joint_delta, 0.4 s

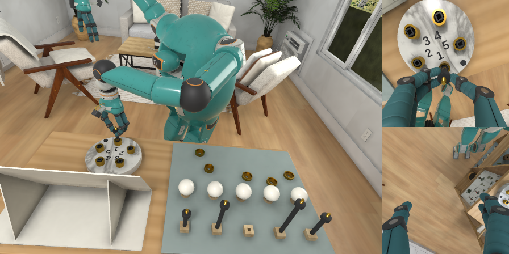R joints -21 134 45 106 131 -87 -54, 353 -305 325, 0 0 -100, 0 100 0, 126, tips 0 -75 146, 12 74 147, -12 74 147. L joints 84 45 -71 98 -93 90 3, 449 102 97, -1 3 -100, 39 -92 -3, 15, tips 0 16 145, 12 -16 146, -12 -16 146. Torso joints 487. Base. Camera 697 740 646, -56 -55 -62, -75 65 10

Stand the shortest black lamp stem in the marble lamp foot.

Ri500500500m500500500 L493497496498492493499485t500487494i500511496m500512495 B500500500
